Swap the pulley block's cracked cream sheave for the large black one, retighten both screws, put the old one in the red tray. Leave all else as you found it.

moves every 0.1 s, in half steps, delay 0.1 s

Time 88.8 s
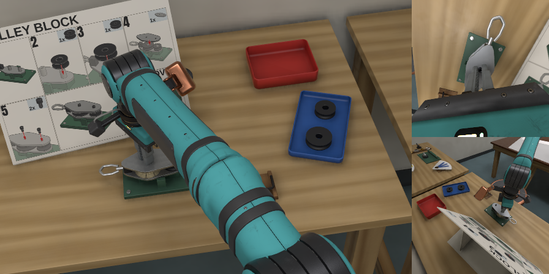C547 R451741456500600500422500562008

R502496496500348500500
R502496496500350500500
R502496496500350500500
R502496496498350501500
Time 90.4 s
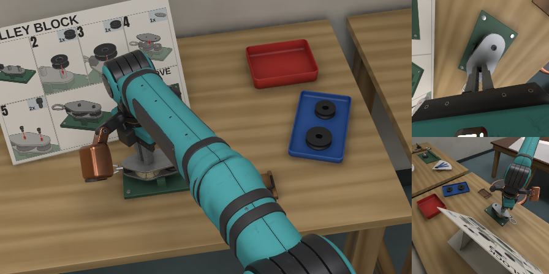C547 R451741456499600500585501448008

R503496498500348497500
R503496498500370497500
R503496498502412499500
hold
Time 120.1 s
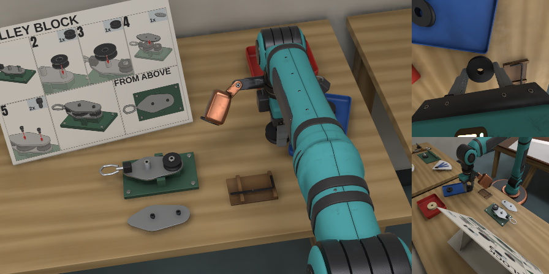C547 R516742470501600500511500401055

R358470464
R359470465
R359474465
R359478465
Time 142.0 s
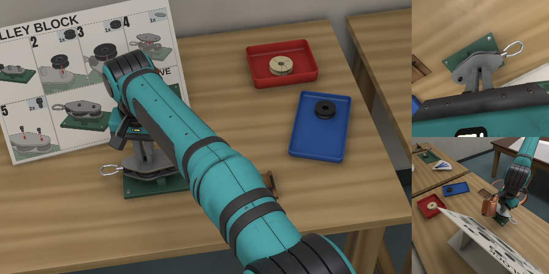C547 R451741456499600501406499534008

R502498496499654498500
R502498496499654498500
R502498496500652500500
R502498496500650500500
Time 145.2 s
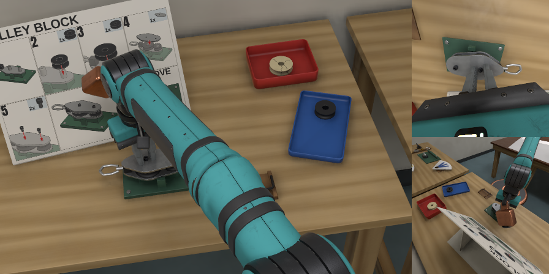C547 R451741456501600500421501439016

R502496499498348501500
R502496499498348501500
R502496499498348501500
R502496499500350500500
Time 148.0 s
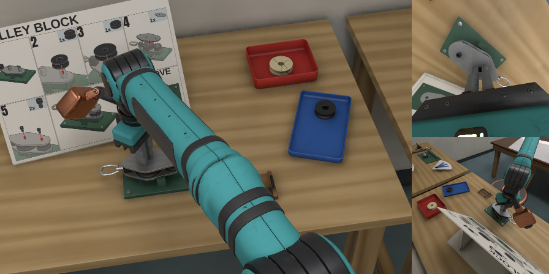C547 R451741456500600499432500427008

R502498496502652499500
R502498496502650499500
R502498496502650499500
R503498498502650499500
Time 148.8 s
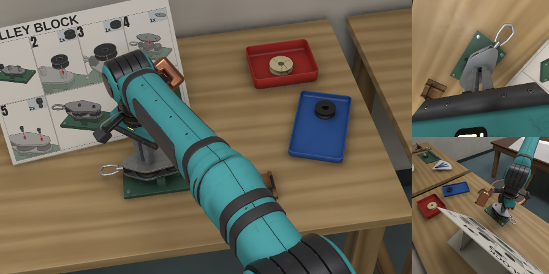C547 R451741456499600500431499573008

R502498496499650498500
R502498496499650498500
R502498496498652501500
R500498497498652501500
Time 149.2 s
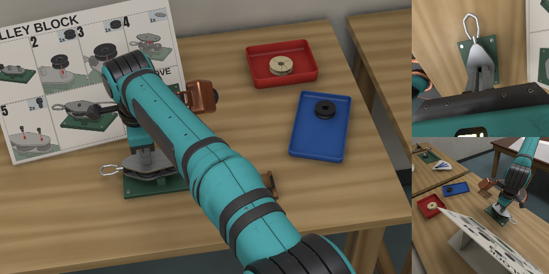C547 R451741456500600501505499600008

R500498497498648501500
R500498497497614500500
R500498497498568501514
R500498497498494501507
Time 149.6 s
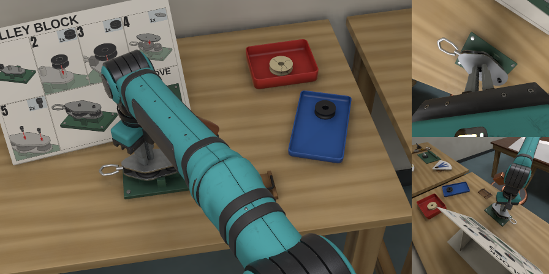C547 R451741456500600500571500571008

R502498499500430500500
R503496498500382500500
R502496499500360500500
R500496497500352500500
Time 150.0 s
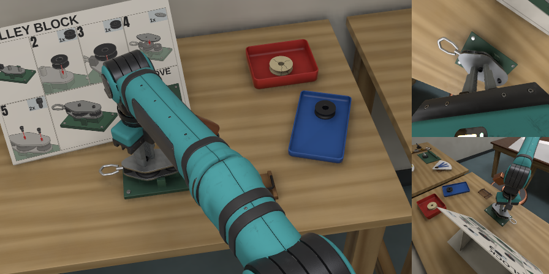C547 R451741456500600500544500590015

R500496497500350500500
R500498497500348500500
R503496498500348500500
R503496498501348502500
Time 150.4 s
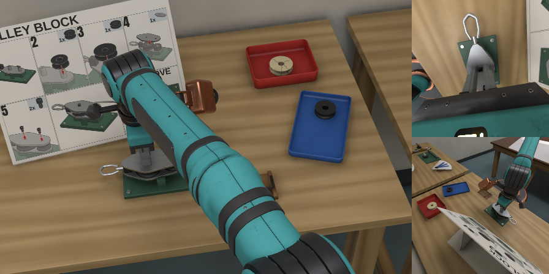C547 R451741456500600499466501594015

R503496498501348502500
R500496497501348502500
R500498497501350502500
R500498497501350502500
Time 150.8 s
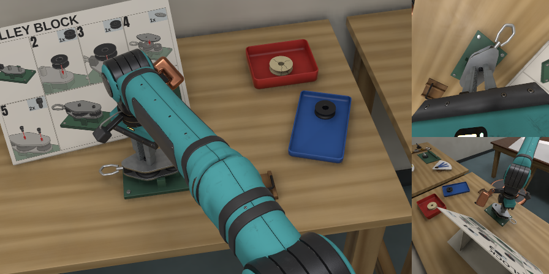C547 R451741456500600499408501539015

R502498499501350502500
R502496499501348502500
R502496499500348500500
R500496497500348500500
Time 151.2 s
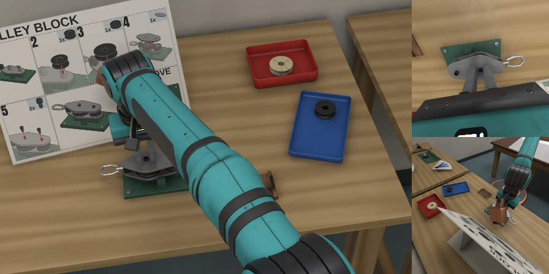C547 R451741456500600500408500460015

R500496497500350500500
R500496497498350501500
R503496498498350501500
R503496498498348501500
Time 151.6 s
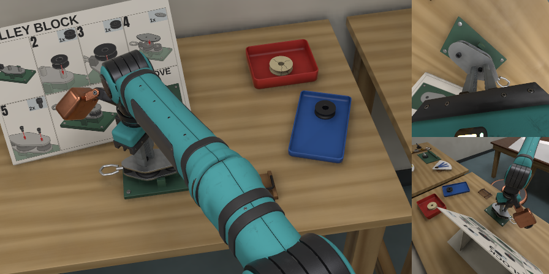C547 R451741456500600500466500406015

R502496499500348500500
R502496499500348500500
R500496497500350500500
R500496497499350498500
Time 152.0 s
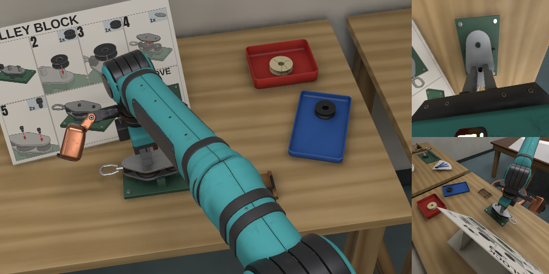C547 R451741456500600501546501411015

R500496497499350498500
R502496499499370498500
R502498499499412498500
R502498499500454500500
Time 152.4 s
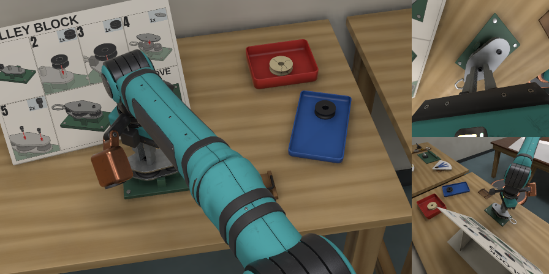C547 R451741456500600500595500468015

hold
hold
hold
hold
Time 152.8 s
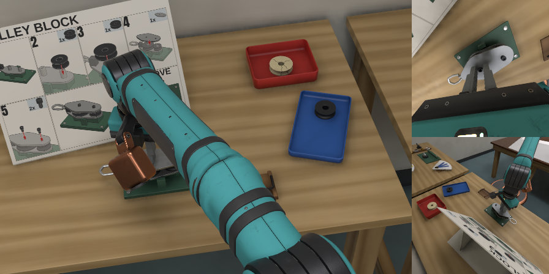C547 R451741456500600500598500480015

R502496496500546500484
R500496497500590500500
R502496496500630500500
R502496496500644500500
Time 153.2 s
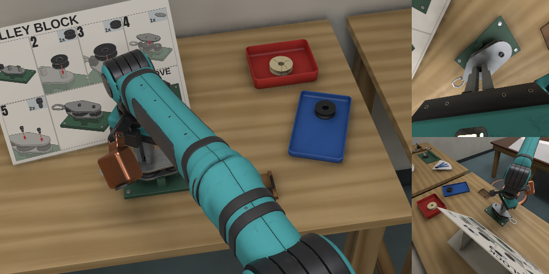C547 R451741456500600500585500448008

R502496496500650500500
R502496496500652500500
R502496496501652502500
R502496496501652502500
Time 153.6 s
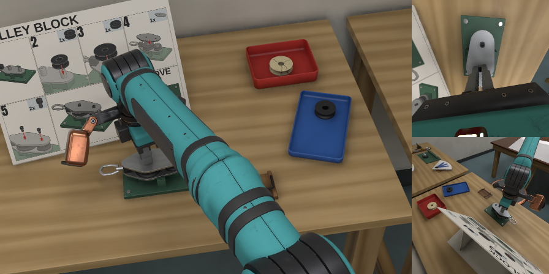C547 R451741456500600500520500402008

R502496496501650502500
R503496498500650500500
R503496498500650500500
R502496499502652499500
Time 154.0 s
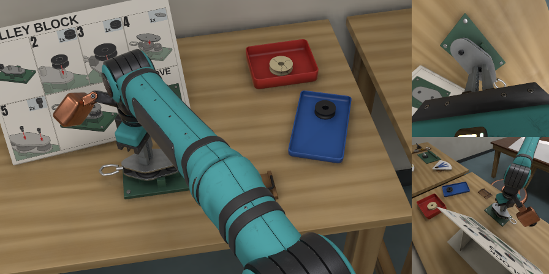C547 R451741456500600499443499418008

R500496497502652499500
R500496497502652499500
R500496497502650499500
R503498498502650499500
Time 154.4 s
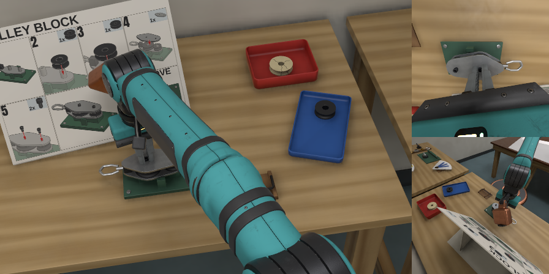C547 R451741456500600500401500485008

R503498498502650499500
R503498498500652500500
R503498498499652498500
R502498496499652498500
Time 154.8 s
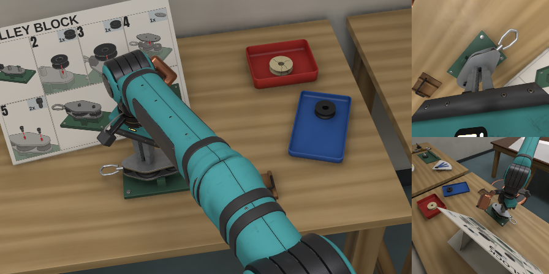C547 R451741456499600500422499562008

R502498496499650498500
R502498496499650498500
R502498496499650498500
R502498496499652498500
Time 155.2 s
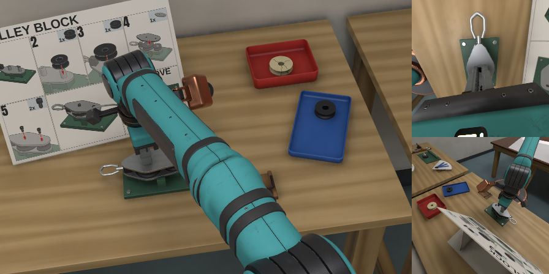C547 R451741456500600501491499600008

R503498498499652498500
R503498498498652501500
R503498498498622501500
R502498496498578501515
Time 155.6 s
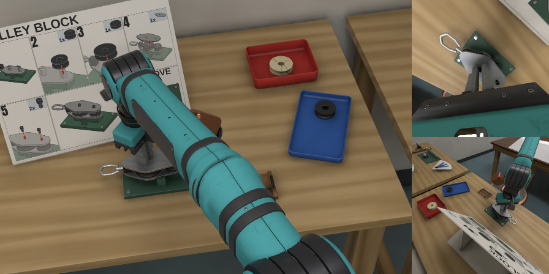C547 R451741456500600501565499576008

R502498496497508500508
R500496497499440498500
R500496497500390500500
R502496499500364500500
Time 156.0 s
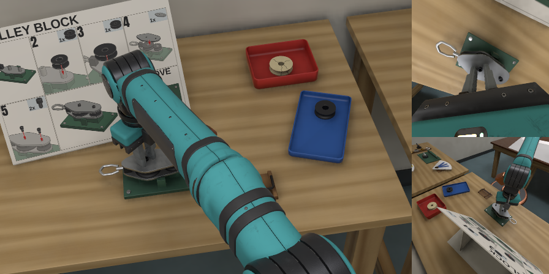C547 R451741456500600500555500583016

R502496499500354500500
R502496499500350500500
R500496497500348500500
R500496497501348502500
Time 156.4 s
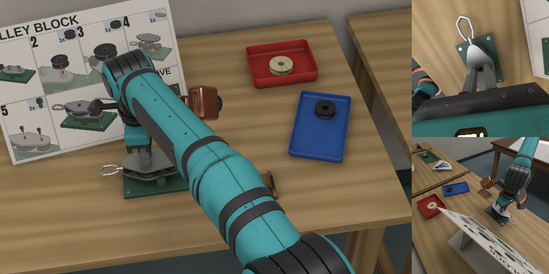C547 R451741456500600499479501598016

R500498497501348502500
R500498497501348502500
R502498499501348502500
R502496499501350502500
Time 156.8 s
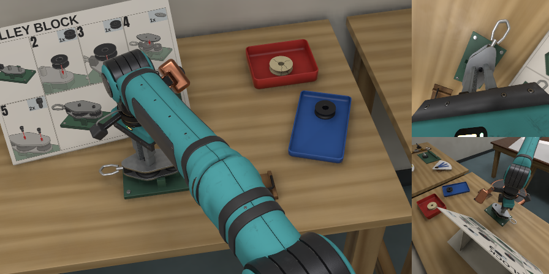C547 R451741456500600499414500552016

R503496498501350502500
R502496496501350502500
R502496496500348500500
R500496497500348500500
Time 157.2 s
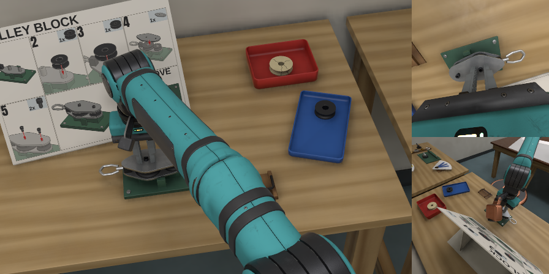C547 R451741456500600500404500473016

R502496499500348500500
R502496499500350500500
R502496499498350501500
R502496499498350501500
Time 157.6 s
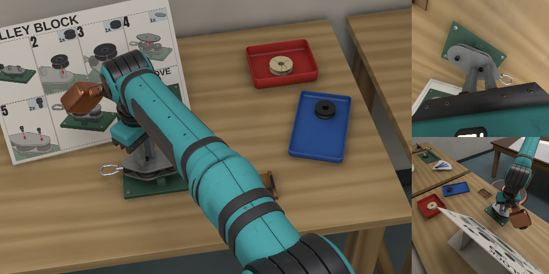C547 R451741456501600500453501412016

R502496499498348501500
R500498497498348501500
R500496497500348500500
R500496497500350500500
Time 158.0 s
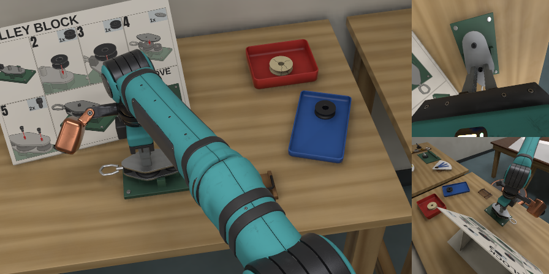C547 R451741456500600500533500406016

R502496499500350500500
R502496499499350498500
R502498499499348498500
R500498497499348498500
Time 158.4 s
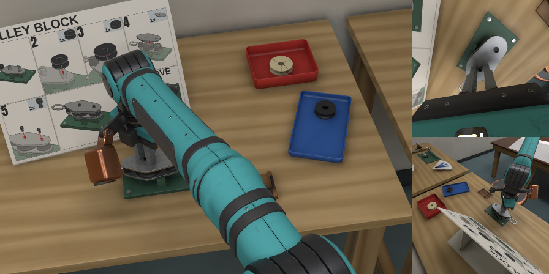C547 R451741456500600500591500459016

R500498497500356500500
R502496496500394500500
R502496496500446500484
R502496499499520498500
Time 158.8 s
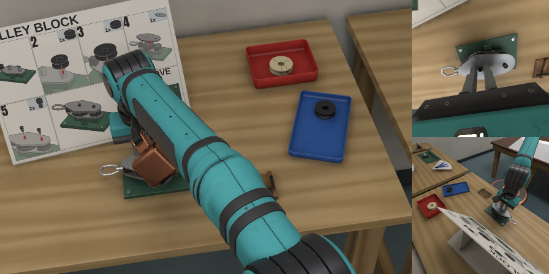C547 R451741456500600500598500521012

R502496499500582500500
R502496499500624500500
R502498499500644500500
R502498499500652500500
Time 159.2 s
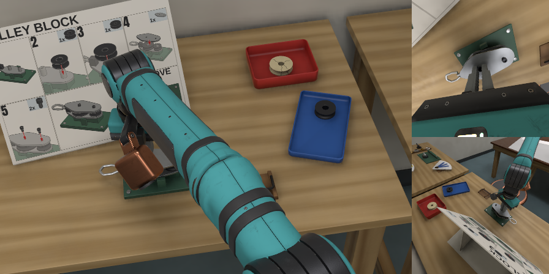C547 R451741456500600500596500471008

R502498499500654500500
R502498499502652499500
R503498498502652499500
R503498498503652500500
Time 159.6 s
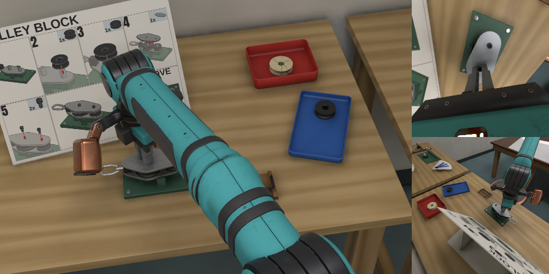C547 R451741456500600499545499410008

R503498498503654500500
R503498498503654500500
R503498498500654500500
R503498498500652500500
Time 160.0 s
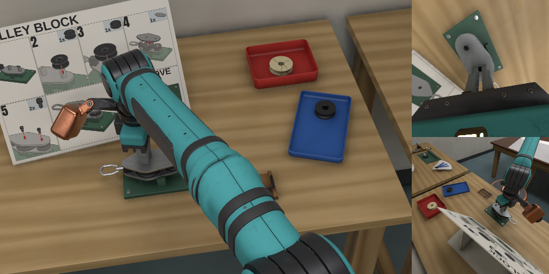C547 R451741456500600500465500406008

R503498498500652500500
R503498498502652499500
R503498498502652499500
R502498496502654499500
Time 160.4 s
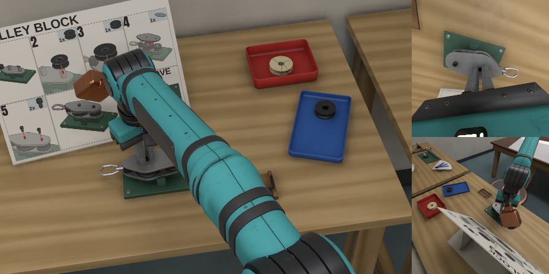C547 R451741456499600500408499461008

R502498496502654499500
R502498496500654497500
R502498496499652498500
R502498496499652498500
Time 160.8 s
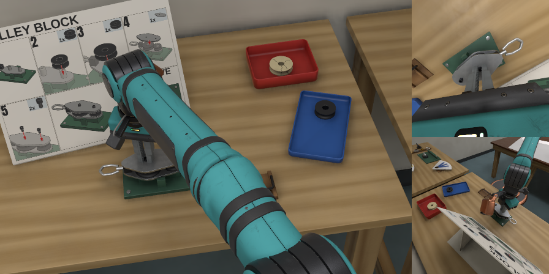C547 R451741456499600500409499541008

R502498496499652498500
R502498496499652498500
R502498496499652498500
R500498497499652498500
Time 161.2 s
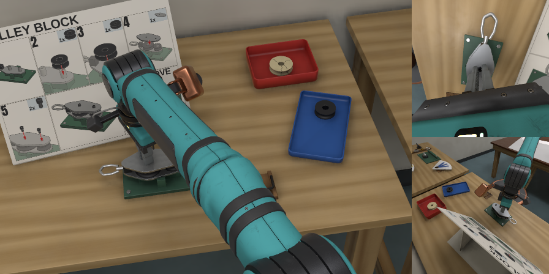C547 R451741456500600500467500595008

R500498497500650500500
R500498497500650500500
R500498497500650500500
R500498497498632501500
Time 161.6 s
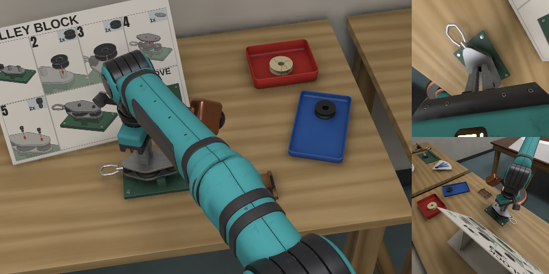C547 R451741456500600501546499589008

R500498497498588501500
R500498497498546501500
hold
hold
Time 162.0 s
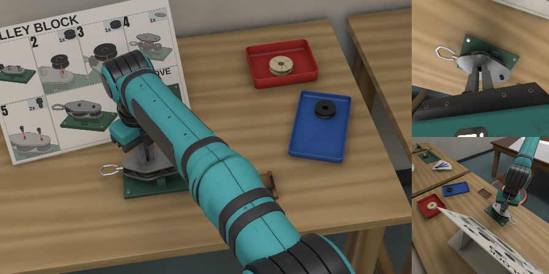C547 R451741456500600500576500565008

hold
hold
R502498499500454500515
R502498499500410500507
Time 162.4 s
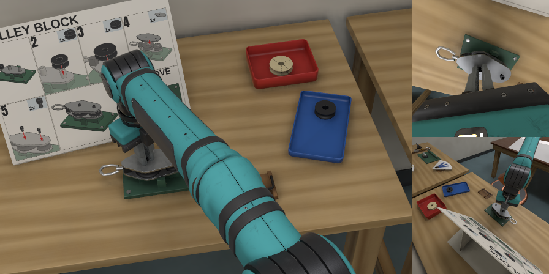C547 R451741456500600500574500567019

R502496499500370500500
R500496497501356502500
R500496497501350502500
R502496496501350502500
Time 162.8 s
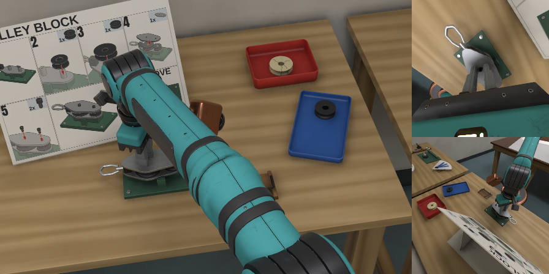C547 R451741456500600500512500599015

R503496498500348500500
R503496498500348500500
R502496499502348499500
R500496497501350502500
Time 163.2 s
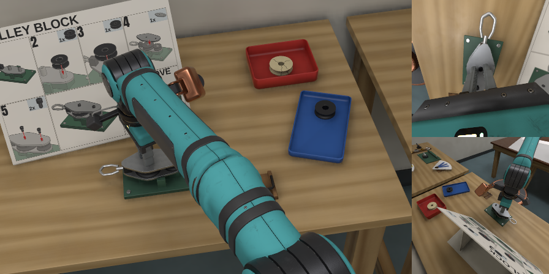C547 R451741456500600499435501576015

R500496497501350502500
R500496497501350502500
R502498499501348502500
R502498499501348502500
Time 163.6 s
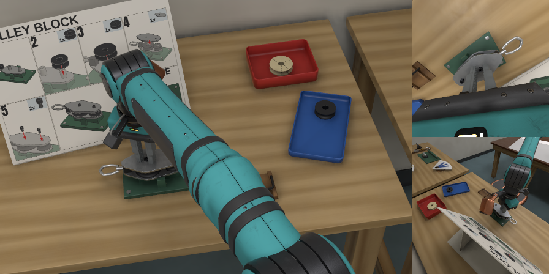C547 R451741456500600500400500506015

R502496499500348500500
R500496497500350500500
R500496497500350500500
R502496496498350501500
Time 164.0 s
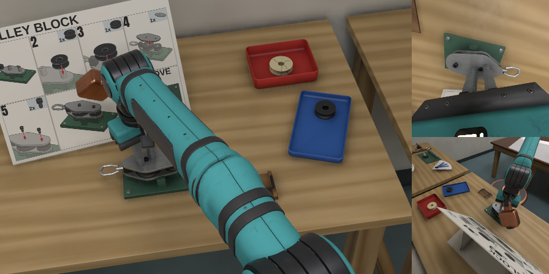C547 R451741456501600500427501431015

R503496498498348501500
R503496498498348501500
R502496499498348501500
R500496497500350500500
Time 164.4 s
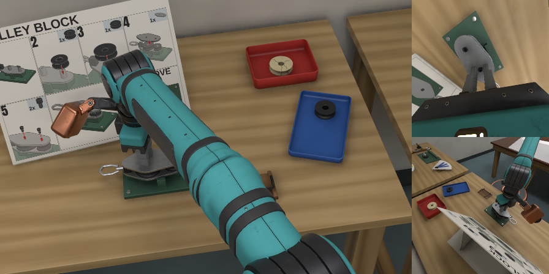C547 R451741456500600500501500400015

R500496497500350500500
R500498497500350500500
R502496499499348498500
R502496499499350498500
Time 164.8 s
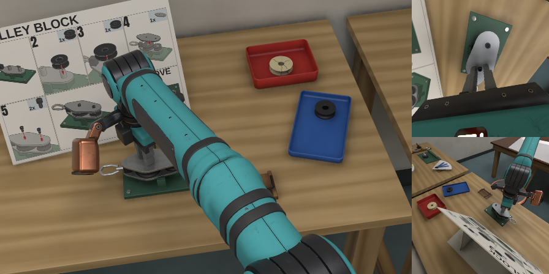C547 R451741456500600501573501432015

R502496499499378498500
R500498497500422500485
R500498497500490500500
R503498498500558500500
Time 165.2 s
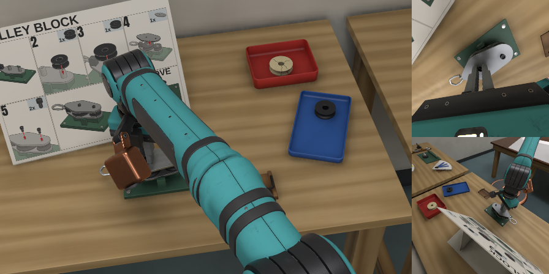C547 R451741456500600500597500477009

R503498498500610500500
R503498498500638500500
R503498498500648500500
R502498496500652500500
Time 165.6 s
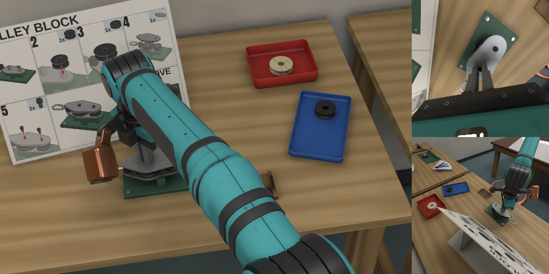C547 R451741456500600500565500424008

R502498496500652500500
R502498496500652500500
R503498498500652500500
R503498498500652500500
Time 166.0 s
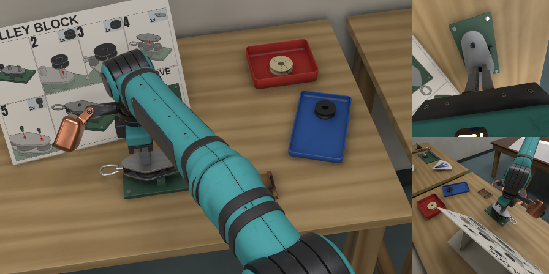C547 R451741456500600500489500401008

R503498498502652499500
R503498498502652499500
R503498498502652499500
R502498496502654499500
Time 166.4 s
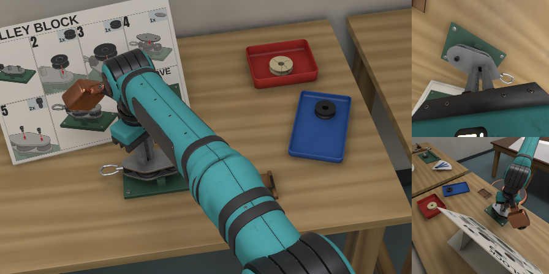C547 R451741456500600499420499440008

R502498496502654499500
R502498496502654499500
R502498496502652499500
R503498498500652497500
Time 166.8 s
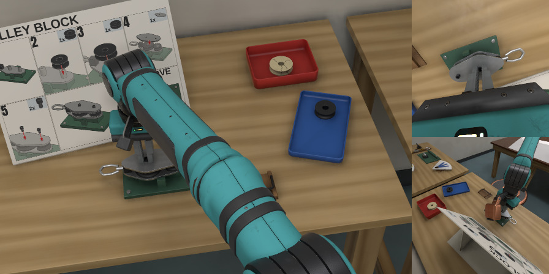C547 R451741456499600500402499517008

R503498498499652498500
R503498498499652498500
R502498496499652498500
R502498496499652498500
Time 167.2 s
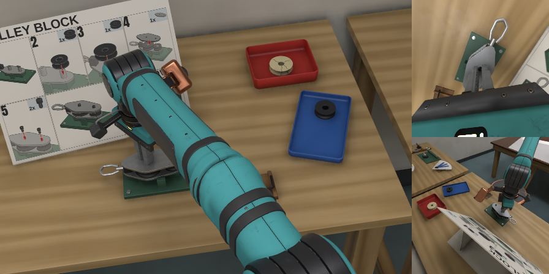C547 R451741456500600500445500584008

R502498496499652498500
R502498496500652500500
R502498496500652500500
R500498497500652500500
